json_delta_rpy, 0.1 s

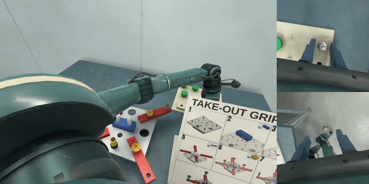R 309 -421 167, 0 0 -100, -68 -73 0, 60. L 633 160 46, 15 -37 -91, -93 -37 0, 34. Base. Head 50 40. Camera 84 65 522, 49 59 -64, 76 -64 0

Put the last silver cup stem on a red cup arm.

{"left": {"grip": 0.01}}
